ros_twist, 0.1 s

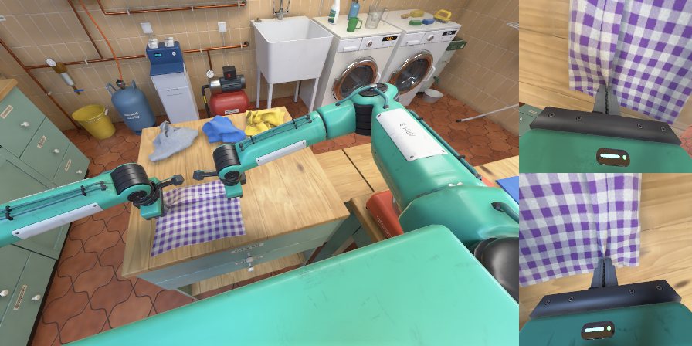R 521 -39 839, 20 0 -98, 98 0 20, 2. L 521 193 840, 21 0 -98, -98 0 -21, 2. Base. Camera 127 -20 1429, 60 -17 -78, -28 -96 0

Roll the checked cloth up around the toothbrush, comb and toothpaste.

right_twist: {linear: {x: 0.018, y: -0.003, z: 0.001}, angular: {x: 0.02, y: 0.17, z: 0.00}}
right_gripper: {position: 0.003}
left_twist: {linear: {x: 0.014, y: -0.004, z: 0.003}, angular: {x: -0.03, y: 0.17, z: 0.00}}
left_gripper: {position: 0.003}
cmd_vel: {linear: {x: 0.000, y: 0.000}, angular: {z: 0.00}}
